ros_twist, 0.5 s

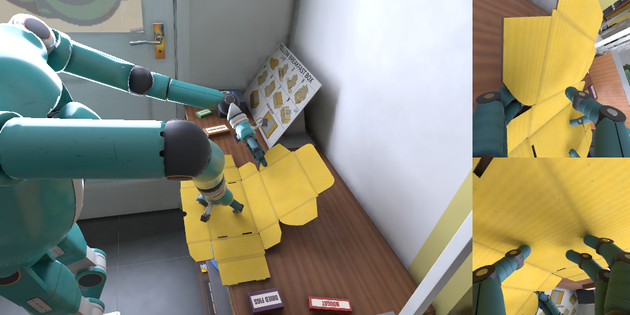R 493 -11 783, 29 41 -87, -82 57 0, 62, tips 0 -38 145, 12 53 145, -12 29 146. L 645 94 845, 36 -79 -50, -36 -61 71, 44, tips 0 29 146, 12 -31 147, -12 -33 148. Base. Camera 302 -723 1533, 23 76 -61, 97 -23 8

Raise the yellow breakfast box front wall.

right_twist: {linear: {x: 0.000, y: 0.000, z: 0.000}, angular: {x: 0.00, y: 0.00, z: 0.00}}
right_gripper: {position: 0.047}
right_thumb: {thumb_x: 0.000, thumb_y: 0.000, thumb_z: 0.000}
right_index: {index_x: 0.000, index_y: 0.000, index_z: 0.000}
right_middle: {middle_x: 0.000, middle_y: 0.000, middle_z: 0.000}
left_twist: {linear: {x: -0.063, y: -0.002, z: 0.018}, angular: {x: 0.13, y: -0.50, z: -0.47}}
left_gripper: {position: 0.026}
left_thumb: {thumb_x: 0.000, thumb_y: 0.000, thumb_z: 0.000}
left_index: {index_x: 0.000, index_y: 0.005, index_z: -0.001}
left_middle: {middle_x: 0.000, middle_y: 0.008, middle_z: -0.003}
cmd_vel: {linear: {x: 0.000, y: 0.000}, angular: {z: 0.000}}
